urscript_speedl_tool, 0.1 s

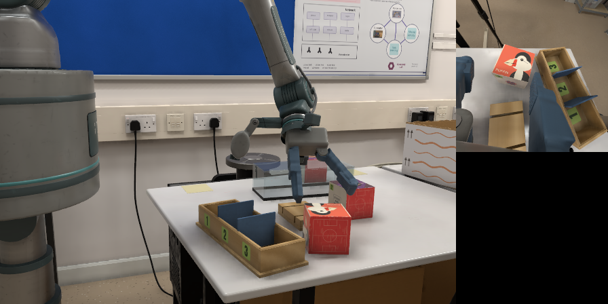R 144 230 733, -3 71 -70, -100 0 4, 90. Camera 318, 0 20 98, 100 0 0

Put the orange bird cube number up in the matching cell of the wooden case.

speedl(in_tool([-0.050, -0.008, 0.090, 0.01, 0.00, -0.04]), a=5)
rq_move(0)
